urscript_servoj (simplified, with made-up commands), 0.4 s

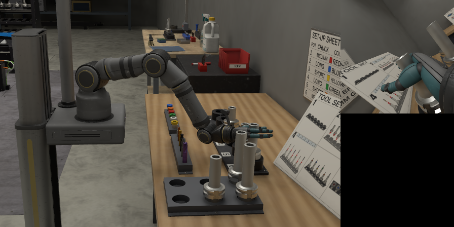R joints 23 68 5 81 19 -71 67, 660 -254 139, 100 -5 4, -6 -97 22, 65, tips 19 -1 104, 18 79 105, 4 76 105. Torso joints 573. Base. Camera 211 -1543 616, 9 95 -30, 100 -9 2
servoj([0.3962, 1.1787, 0.0877, 1.4191, 0.3271, -1.2449, 1.1676])
rq_move(48)
set_thumb([0.019, -0.001, 0.104])
set_index([0.018, 0.079, 0.105])
set_middle([0.004, 0.076, 0.105])
set_torso([0.573])
set_base([0.000, 0.000, 0.0000])

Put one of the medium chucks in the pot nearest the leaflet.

servoj([0.4103, 1.0147, 0.0934, 1.5257, 0.3277, -1.1903, 1.1539])
set_thumb([0.012, 0.000, 0.104])
set_index([0.020, 0.079, 0.105])
set_middle([0.006, 0.078, 0.105])
